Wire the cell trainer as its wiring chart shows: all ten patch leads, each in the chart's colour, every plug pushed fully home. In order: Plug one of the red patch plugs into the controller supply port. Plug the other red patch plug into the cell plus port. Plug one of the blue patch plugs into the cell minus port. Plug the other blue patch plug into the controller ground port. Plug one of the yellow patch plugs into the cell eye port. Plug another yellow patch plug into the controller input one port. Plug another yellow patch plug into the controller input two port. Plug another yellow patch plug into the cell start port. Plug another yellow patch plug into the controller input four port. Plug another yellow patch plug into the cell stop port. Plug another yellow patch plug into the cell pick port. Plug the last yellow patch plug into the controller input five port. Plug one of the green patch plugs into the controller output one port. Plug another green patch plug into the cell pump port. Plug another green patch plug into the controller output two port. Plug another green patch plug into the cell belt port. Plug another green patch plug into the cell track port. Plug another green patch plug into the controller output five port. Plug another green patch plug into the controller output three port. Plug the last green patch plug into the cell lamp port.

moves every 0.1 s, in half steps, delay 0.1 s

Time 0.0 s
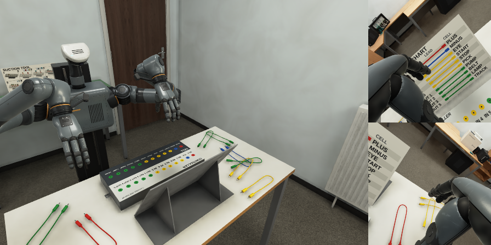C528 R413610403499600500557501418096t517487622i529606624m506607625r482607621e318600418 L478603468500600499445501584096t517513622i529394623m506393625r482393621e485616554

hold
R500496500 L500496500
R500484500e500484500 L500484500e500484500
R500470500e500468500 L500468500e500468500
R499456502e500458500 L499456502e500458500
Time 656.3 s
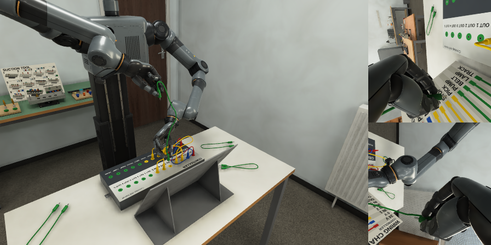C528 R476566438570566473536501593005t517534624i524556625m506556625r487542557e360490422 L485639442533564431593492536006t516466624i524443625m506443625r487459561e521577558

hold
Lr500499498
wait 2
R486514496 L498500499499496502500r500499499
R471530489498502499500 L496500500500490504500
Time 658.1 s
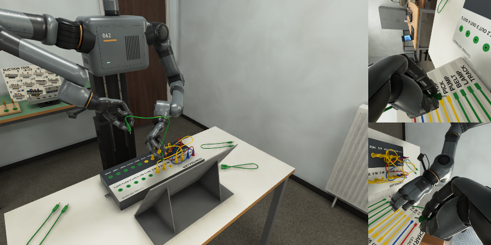C528 R446601434567566465546501589005t517535624i524556625m506556625r487542557e339509425 L478641444547570447573502568005t516465624i524444625m506443625r486458557e487597569

R468542506500506500500 L488502504501488503500
R471536506500504500500 L488502504501490503500e432512507
R472534507500504500500 L488502504501490503500e411510507
R471534508502504501500 L485504505501490503500e399506504
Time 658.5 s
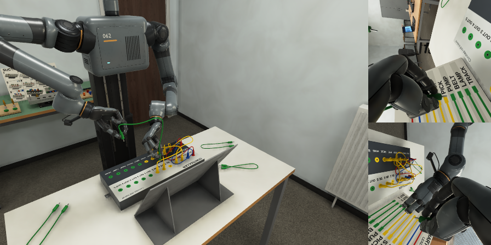C528 R439610435565566462549501587005t517535624i524556625m506556625r487542557e335514427 L475642446550572452566504575005t516465624i524444625m506443625r486458557e475600571

R470534510500504500500 L484504507501490503500e400500502
R469538512500504500500 L484508511501492503500e409494503
R468540511500504500500 L481512512499494502500e427490504
R467544515500506500500 L477518514e444488508
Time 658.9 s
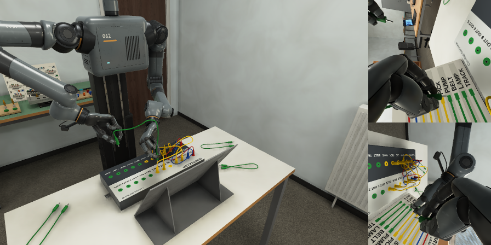C528 R432618437564566460552501586005t517535624i524556625m506556625r487542557e331521430 L471643447551574456561505579005t516465624i524444625m506443625r486458557e455600572

R460554520500508500500 L471526520500498500500
R458554523500508500500 L468532522
R461550521500506500500 L470540522
R470542519500506500500 L479546515
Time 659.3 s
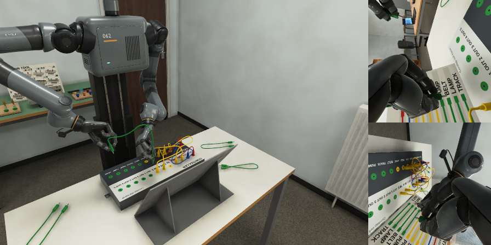C528 R424629440562566457556501583005t517535624i524556625m506556625r487542557e323530437 L465648451552574457560505580005t516465624i524444625m506444625r486458557e446598574

R478532512 L489554507
R485520509501504503500 L494556501
R493510503 L498548499
L499538502e508504491
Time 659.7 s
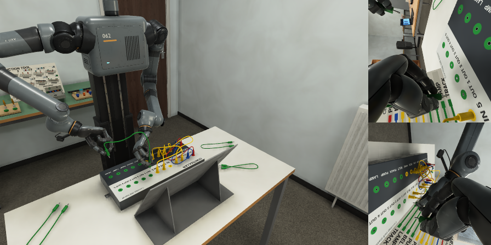C528 R419635443561566456558501581005t517535624i524556625m506556625r487542557e319536443 L462658453552574457560505580005t516465624i524444625m506444625r486458557e448598574

R500500500 L499528502
L499518502
L500508500
hold
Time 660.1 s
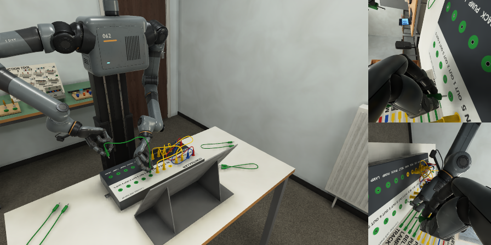C528 R419636443560566455559501581005t517535624i524556625m506556625r487542557e319536443 L462666453552574457560505580005t516465624i524444625m506444625r486458557e450599573

hold
hold
hold
hold
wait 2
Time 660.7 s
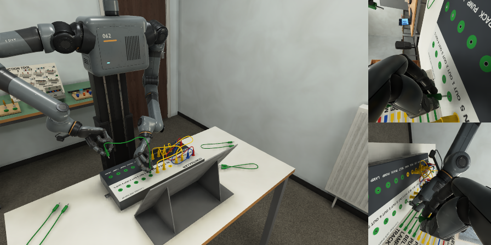C528 R419636443560566455559501581005t517535624i524556625m506556625r487542557e319536443 L462666453552574457560505580005t516465624i524444625m506444625r486458557e450599572

hold
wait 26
Rt500511497m500493497r500501499
hold
hold
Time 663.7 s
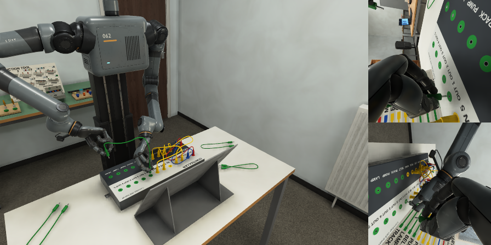C528 R419636443560566455559501581005t517535624i524556625m506556625r487542557e319536443 L462666453552574457560505580005t516465624i524444625m506444625r486458557e450599572

hold
hold
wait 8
L502500501
L503502502e491498499
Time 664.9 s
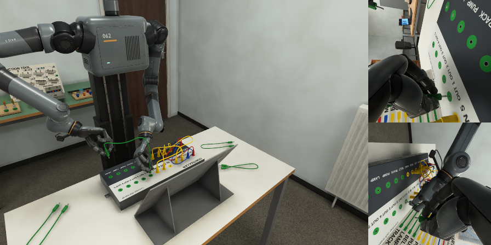C528 R419636443560566455559501581004t517535624i524556625m506556625r486543556e319536443 L462666453552574457560505580005t516465624i524444625m506444625r486458557e450599572

L502504501
L499506502
L499506502
L500506500
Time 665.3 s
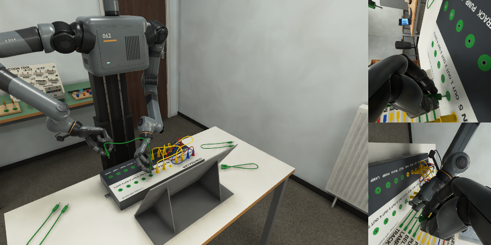C528 R419636443560566455559501581004t517535624i524556625m506556625r486543556e319536443 L462667453552574457560505580005t516465624i524444625m506444625r486458557e449599572

L500506500
L499504502
L499504502
L500506500
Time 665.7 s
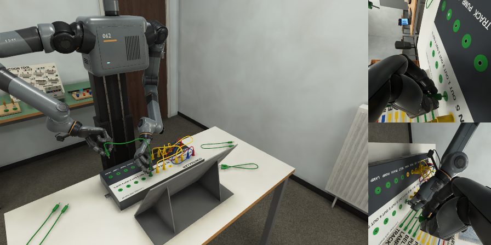C528 R419636443560566455559501581004t517535624i524556625m506556625r486543556e319536443 L462668454552574457560505580005t516465624i524444625m506444625r486458557e450599572

hold
hold
hold
hold
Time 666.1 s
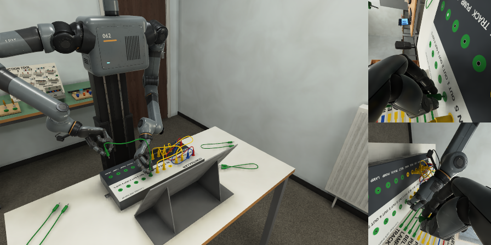C528 R419636443560566455559501581004t517535624i524556625m506556625r486543556e319536443 L462669453552574457560505580005t516465624i524444625m506444625r486458557e450599572

Lt502482494i499510496m500508496
Lt504474489i499514494m500512494r500500501
Lt504472489i499515494m500513494
Lr500499500
L502504501t504473489
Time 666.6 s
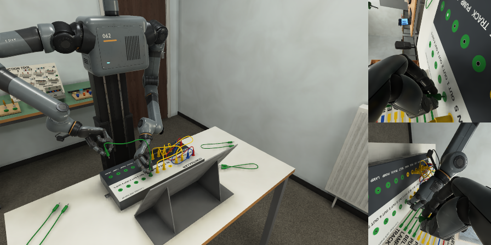C528 R419636443560566455559501581004t517535624i524556625m506556625r486543556e319536443 L462669454552574457560505580003t516464624i524444625m506444625r486458557e450599572

L502508501i499515494m500513493r500500499
L502510501
L502510501
L502510501
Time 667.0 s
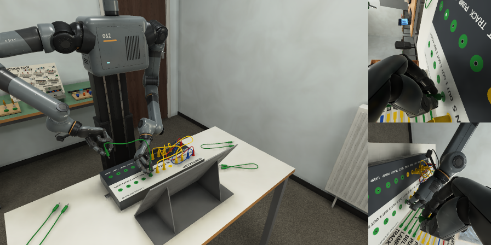C528 R419636443560566455559501581004t517535624i524556625m506556625r486543556e319536443 L462670454552574456560506580003t516464624i524444625m506444625r486457557e451599572

L502510501
L502512501
L502514501
L502516501
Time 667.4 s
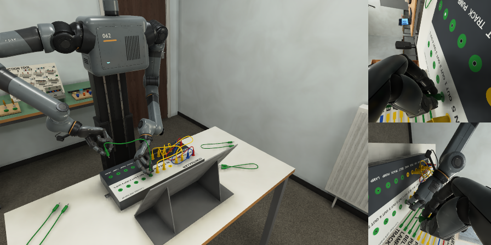C528 R418636443560566455559501581004t517535624i524556625m506556625r486543556e319536443 L462670453552573456560506580003t515464624i524444625m506444625r486457556e452600571

L502518501e499502494
L501518503
L501516503
hold
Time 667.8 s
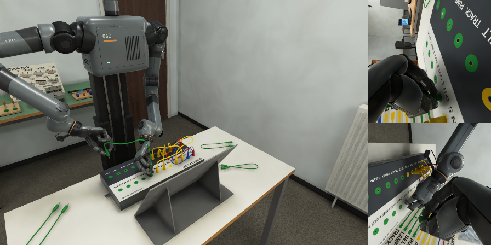C528 R419636443560566455559501581004t517535624i524556625m506556625r486543556e319536443 L462671453552573456560506580003t515464624i524445625m506444625r486457556e451600571

hold
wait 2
L502512501
L502508501
L502504501
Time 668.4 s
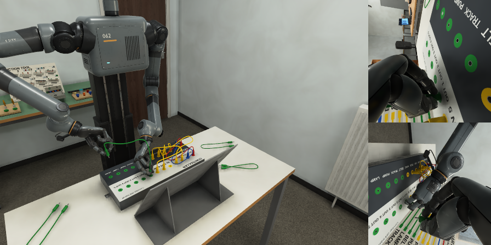C528 R418636443560566455559501581004t517535624i524556625m506556625r486543556e319536443 L462672453552573456559506580003t514464624i524445625m506444625r486457556e451600571

L502502501
hold
L502500501
Lt504481492i499509496m500507495r500501502
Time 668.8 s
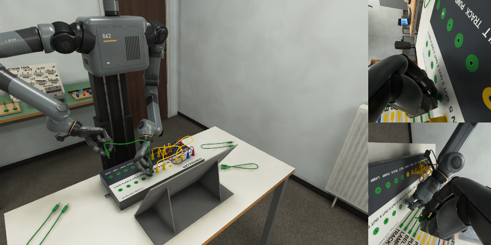C528 R419636443560566455559501581004t517535624i524556625m506556625r486543556e319536443 L462671453552574457560505580003t515464624i524445625m506444625r486457556e451600571

Lt502497498i500497499m500497499r500501505
Lt502508500i501491500m500490500r500503507
Ri500497499m500492496 Lt501510500i501488500m500490500r500502508
Lt501511501i501490500m500491500r500501507
